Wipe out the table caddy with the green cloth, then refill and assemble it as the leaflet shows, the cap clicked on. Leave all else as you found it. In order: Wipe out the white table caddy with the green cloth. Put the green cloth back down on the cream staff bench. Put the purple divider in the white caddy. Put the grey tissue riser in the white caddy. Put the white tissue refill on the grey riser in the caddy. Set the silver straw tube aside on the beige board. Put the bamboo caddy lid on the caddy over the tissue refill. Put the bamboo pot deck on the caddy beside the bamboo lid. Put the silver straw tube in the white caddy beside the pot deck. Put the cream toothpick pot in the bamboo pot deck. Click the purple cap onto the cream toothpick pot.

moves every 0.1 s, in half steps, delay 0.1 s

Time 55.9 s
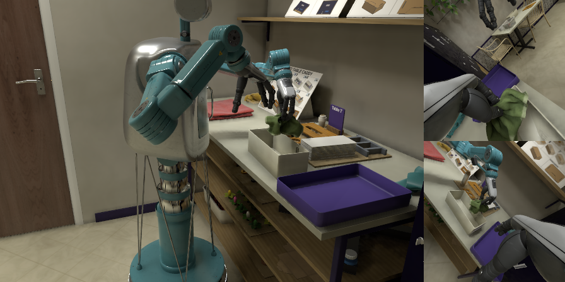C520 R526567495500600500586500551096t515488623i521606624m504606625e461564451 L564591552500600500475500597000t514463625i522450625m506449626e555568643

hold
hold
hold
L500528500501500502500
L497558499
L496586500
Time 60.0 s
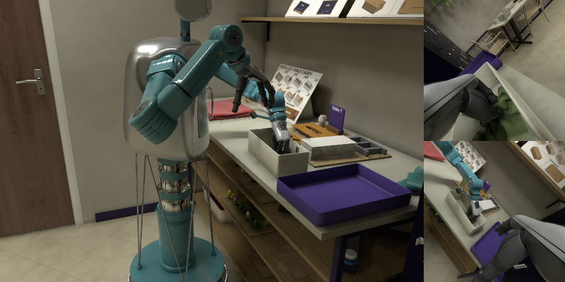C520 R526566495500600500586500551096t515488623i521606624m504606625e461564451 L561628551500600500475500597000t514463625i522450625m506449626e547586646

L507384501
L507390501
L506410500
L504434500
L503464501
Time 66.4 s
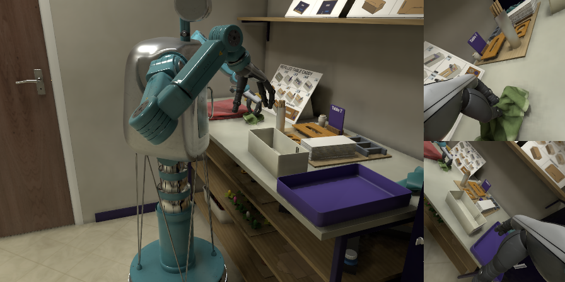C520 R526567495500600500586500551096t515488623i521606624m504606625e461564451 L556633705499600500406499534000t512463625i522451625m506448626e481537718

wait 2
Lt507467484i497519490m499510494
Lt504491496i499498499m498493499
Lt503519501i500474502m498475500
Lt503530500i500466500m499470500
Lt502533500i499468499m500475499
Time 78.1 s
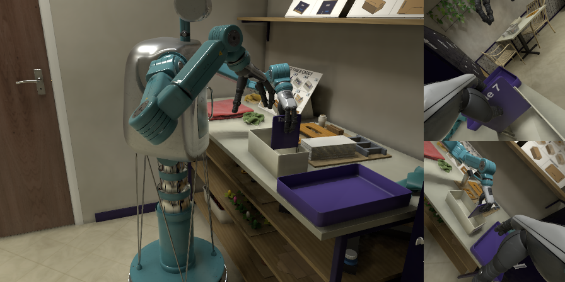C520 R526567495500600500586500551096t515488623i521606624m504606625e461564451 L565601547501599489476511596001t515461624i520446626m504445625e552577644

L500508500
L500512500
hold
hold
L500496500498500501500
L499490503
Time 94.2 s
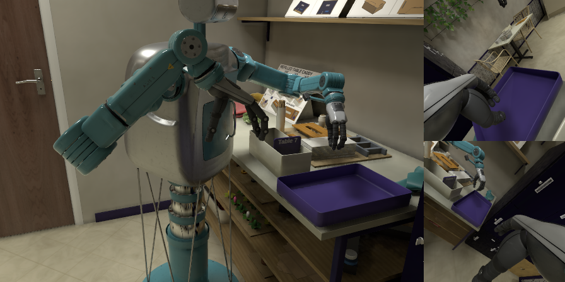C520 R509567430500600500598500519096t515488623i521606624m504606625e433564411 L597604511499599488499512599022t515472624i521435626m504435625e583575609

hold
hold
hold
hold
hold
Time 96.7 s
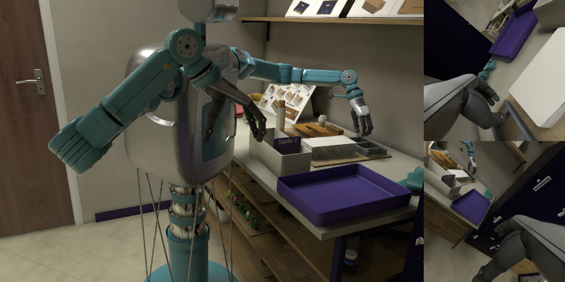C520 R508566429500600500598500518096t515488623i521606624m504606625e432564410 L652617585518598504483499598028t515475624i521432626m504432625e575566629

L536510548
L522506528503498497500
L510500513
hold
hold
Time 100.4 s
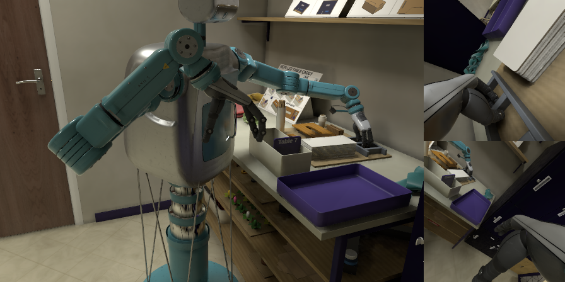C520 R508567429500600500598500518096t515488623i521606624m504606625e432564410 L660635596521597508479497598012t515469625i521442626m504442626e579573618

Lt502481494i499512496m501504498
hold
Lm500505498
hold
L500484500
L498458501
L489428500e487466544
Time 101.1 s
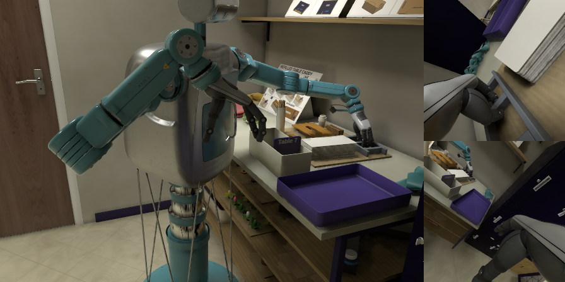C520 R508567429500600500598500518096t515488623i521606624m504606625e432564410 L660633596521597508479497598009t515466624i521443626m504442625e579573618

L473408498
L451406496500504500500
L426420493500508500500
L408434492500512500500
L397444492499512503500
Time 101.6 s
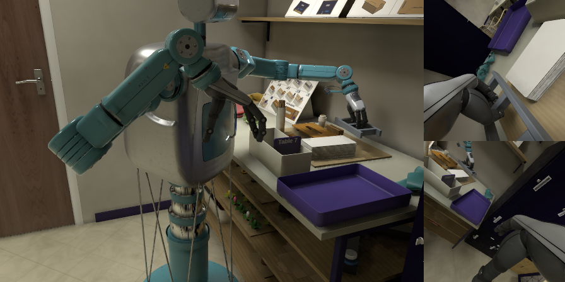C520 R508567429500600500598500518096t515488623i521606624m504606625e432564410 L649612595523597508482496598009t515466624i521443626m504442625e571562635

L393450491499512503500
L392454489499512503500
L392456489499512503500e435398532
L393456491498512501500e434410522
L406458492498510501500
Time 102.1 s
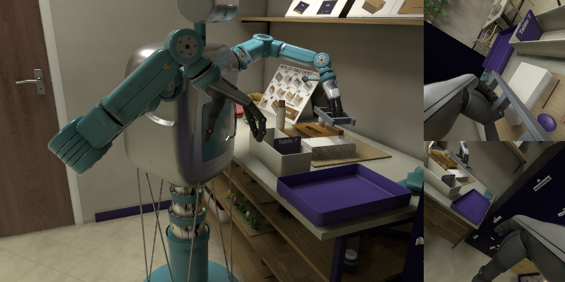C520 R508567429500600500598500518096t515488623i521606624m504606625e432564410 L621599593522597506492495600009t515466624i521443626m504442625e554537649

L424466494498508501500
L451478496499506503500
hold
hold
L502500499
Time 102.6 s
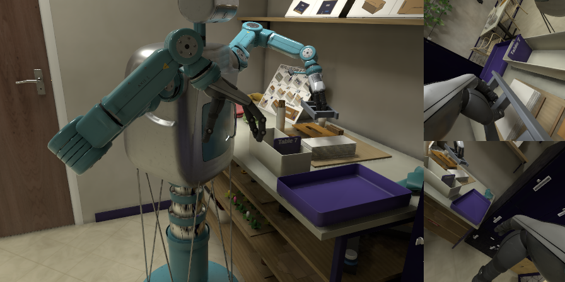C520 R508567429500600500598500518096t515488623i521606624m504606625e432564410 L607593591522597505498496600009t515466624i521443626m504442625e542524651

hold
hold
hold
B501497503
B504488513
B509475526
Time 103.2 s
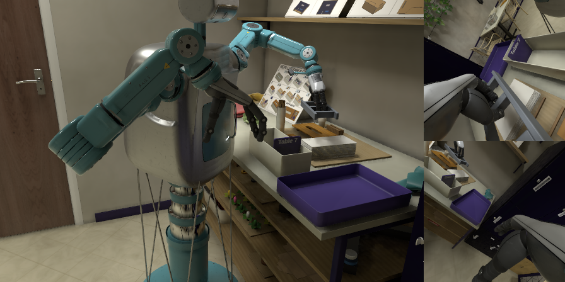C520 R509566429500600500598500519096t515488623i521606624m504606625e432564409 L607593592522597504497496600009t515466624i521443626m504442625e542525651

B513462538
B517452547
B520446553
B522444556
B522445556
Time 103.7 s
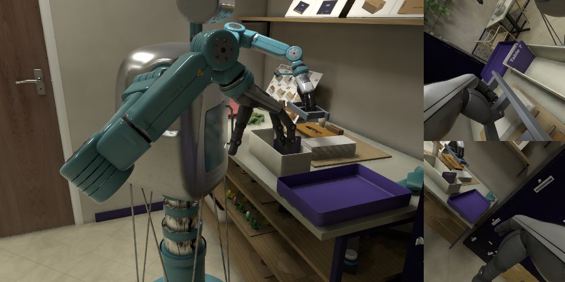C520 R523566411500600500594500535096t515488623i521606624m504606625e449564382 L593593588521597508481496598009t515466624i521443626m504442625e522525638

B520449552
B516457545
L499500503 B512467534
B508479522
hold
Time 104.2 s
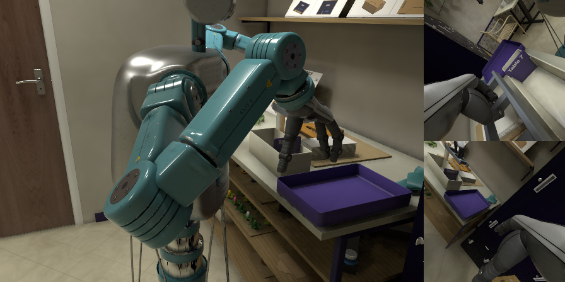C520 R541567395500600500587501550096t515488623i521606624m504606625e475564353 L580593581519597512464496593009t515466624i521443626m504442625e500525618

hold
hold
hold
hold
hold
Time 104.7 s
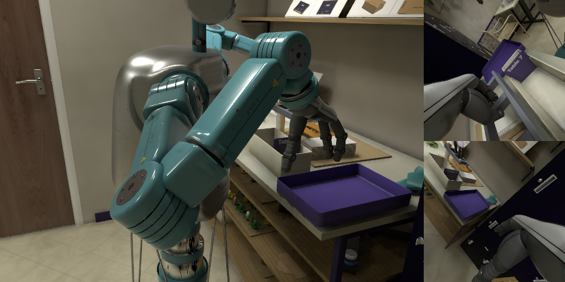C520 R542567396500600500586500551096t515488623i521606624m504606625e477564351 L580593582519597512464496593009t515466624i521443626m504442625e499525616

hold
L477508490500502500500
L450516477500506500500
L426524465499508498500
L416528463499510498500
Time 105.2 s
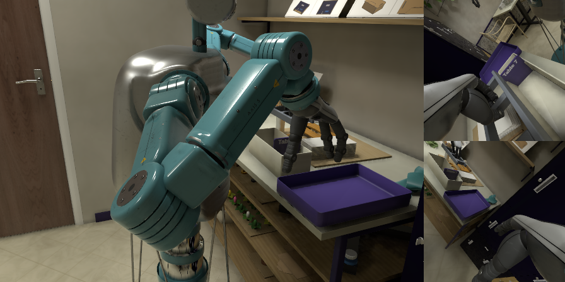C520 R542567396500600500586500551096t515488623i521606624m504606625e477564351 L573595579520597511466496594009t515466624i521443626m504442625e496523615

L426526465498510501500
L446520474
L471510486500504500500
L487504494
hold
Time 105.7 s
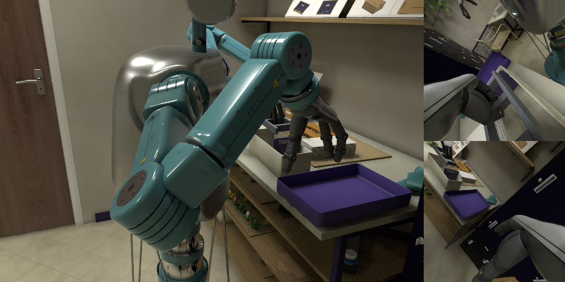C520 R542567396500600500586500551096t515488623i521606624m504606625e477564351 L559600572521597510472497596009t515466624i521443626m504442625e487519613

L500500500499500503500
L500500500
hold
hold
L500522500496500500500
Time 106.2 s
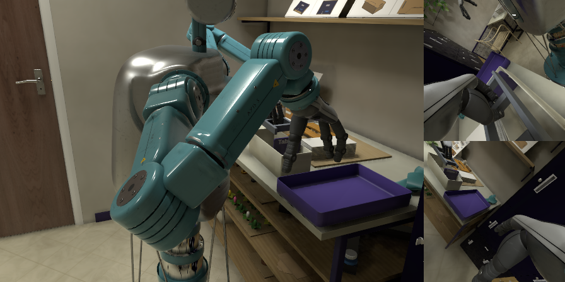C520 R542567396500600500586500551096t515488623i521606624m504606625e477564351 L559601572520597509472497596009t515466624i521443626m504442625e487519613

L501544502494502500500
L501550504
L501544502
L500536500
L500534500
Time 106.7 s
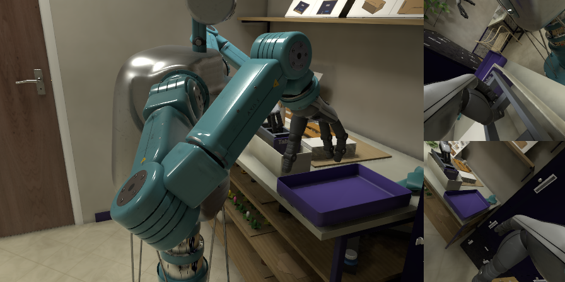C520 R542567396500600500586500551096t515488623i521606624m504606625e477564351 L559611572520598506473500596009t515466624i521443626m504442625e490524615

L500542500
L499554498
L500564500
L500568500
L498564501
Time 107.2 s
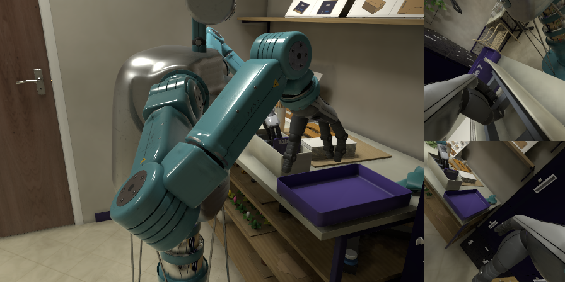C520 R542567396500600500586500551096t515488623i521606624m504606625e477564351 L559624572520598506473500596009t515466624i521443626m504442625e496530617

L498556501
L500542500
L500528500
L500514500
L501506502
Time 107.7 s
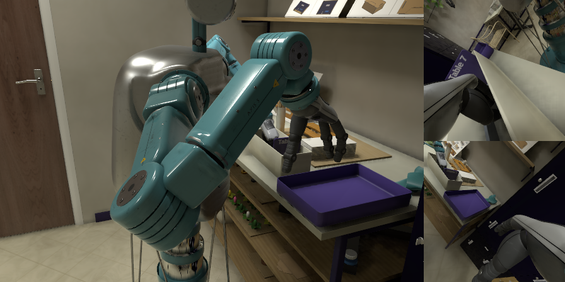C520 R542567396500600500586500551096t515488623i521606624m504606625e477564351 L559636572520598506473499596009t515466624i521443626m504442625e503537619

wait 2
Lt502488496i500509497m501504498
Lt501496499i500503499m500501499
Lt500501500i500499500m500499500
Lt500501500i499498500m500498500
Lt500502500i500498500m500498500
Lt500502500i500498500m500497500
Lt500505500i500493500m500494500
Lt500507500i500491500m500492500
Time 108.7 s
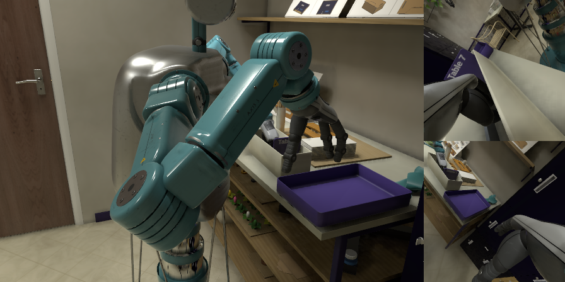C520 R542567396500600500586500551096t515488623i521606624m504606625e477564351 L559637572520598506473499596014t515469625i521440626m504439625e503538619

Lt500505500i500493499
hold
hold
hold
L500498500
L500480500
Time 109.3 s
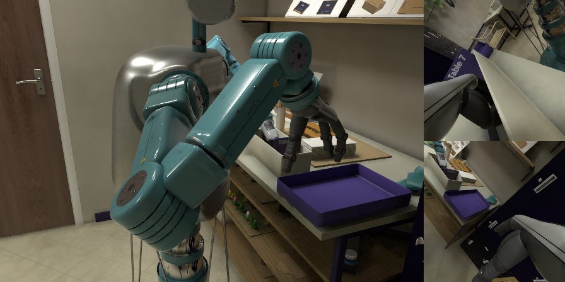C520 R542567396500600500586500551096t515488623i521606624m504606625e477564351 L559637572520598506473499596028t515475625i521432625m504431625e503538619

L500460500
L497454499
L499460498
L500474500
hold
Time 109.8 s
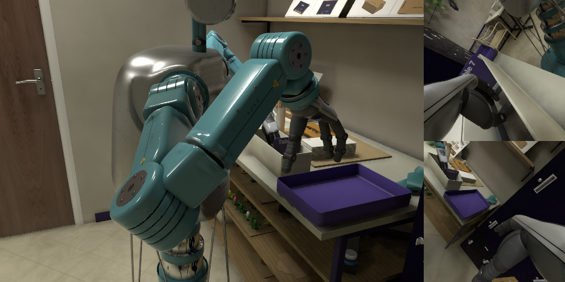C520 R542567396500600500586500551096t515488623i521606624m504606625e477564351 L559628572520598506473499596028t515475625i521432625m504431625e499533618

L500498500
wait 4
L502500499
hold
hold
hold
L500476500t500505500i500495500m500495500e494482496
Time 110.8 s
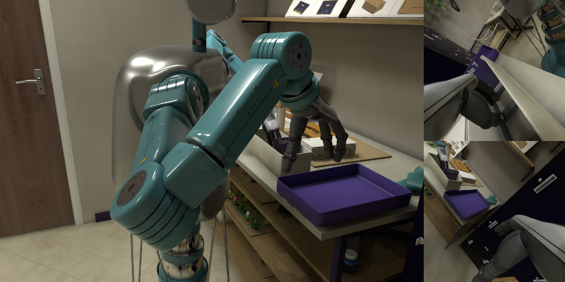C520 R542567396500600500586500551096t515488623i521606624m504606625e477564351 L559627572520598506473499596028t515475625i521432625m504431625e498532618

L504450499t500511500i500489500m500489500
L515428500t500516500i500484500m500485500
L536422503499500503500t500518500i500483500m500483500
L563438507497502508500t500518500i500482500m500482500
L588462510496502510500t500518500i500482500m500482500
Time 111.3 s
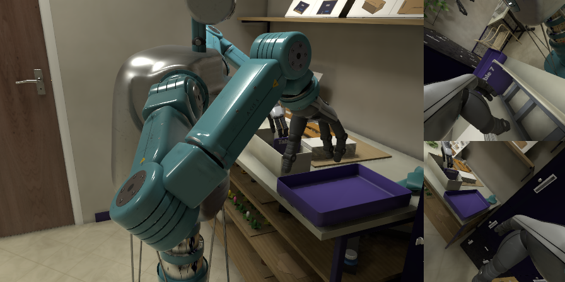C520 R542566396500600500586500551096t515488623i521606624m504606625e477564351 L564612572519598506473499596064t515492625i521413625m504414625e495527617

L603484510496502510500t500517498i500484499m500483500
L606498511497504510500
L606504511497504510500i500496499
L606504511497502510500
L606504511499502509500
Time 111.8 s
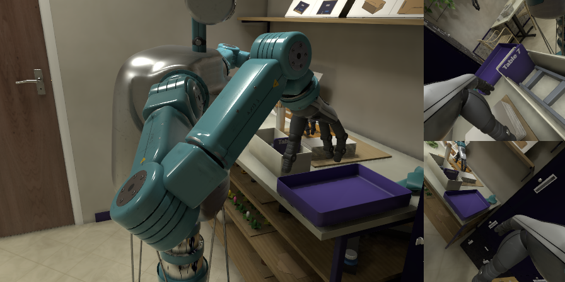C520 R542567396500600500586500551096t515488623i521606624m504606625e477564351 L590609575509600502476501597096t515512623i521394624m504394626e514544618

L604506512499502509500
L601512511499502509500
L592518510499504509500
L562528505
L529534501503500501500
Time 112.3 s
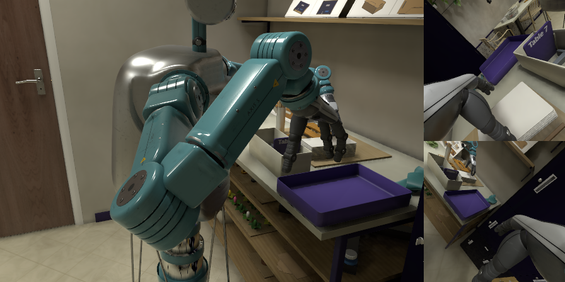C520 R542567396500600500586500551096t515488623i521606624m504606625e477564351 L615612578500600498479502598096t515512623i521394624m504394626e541564604

L508526503
L503512503
hold
hold
hold
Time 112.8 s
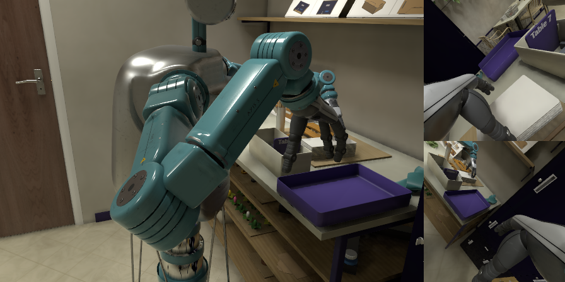C520 R542567396500600500586500551096t515488623i521606624m504606625e477564351 L617616578500600500478500598096t515512623i521394624m504394626e545566599

hold
L500516500
L499530503500502500500
L499536503
L500532500
L501530497
